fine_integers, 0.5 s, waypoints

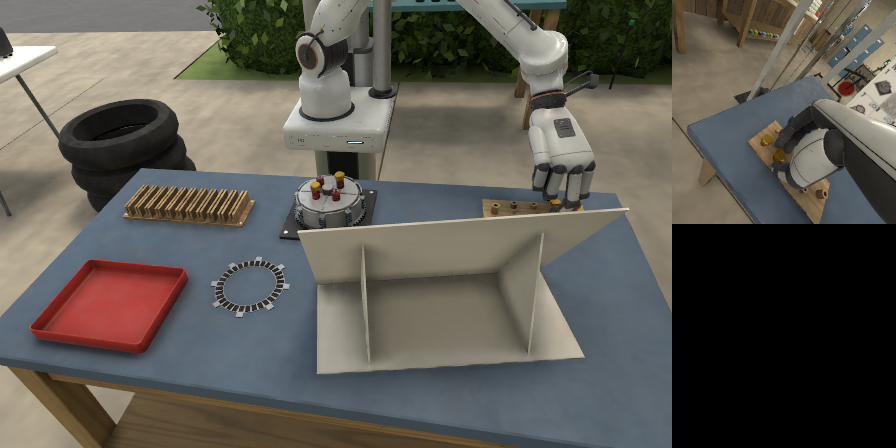R 465 588 33, 0 -1 -100, 94 33 -1, 25, tips 22 44 176, 34 90 178, 9 90 178, -14 57 94, -30 55 84. Base. Camera 1304 316 636, -75 -19 -64, -19 98 -7
46488,58780,3283,18154,25606,-149,2485,2163,4362,17644,3374,8953,17823,859,9001,17798,-1378,5727,9359,-2992,5535,8436,0,0,0

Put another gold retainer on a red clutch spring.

46461,58804,3290,18152,25611,-148,1093,2163,4862,17643,3380,7936,17835,857,8131,17804,-1384,5736,9309,-2949,5537,8432,-5,2,1
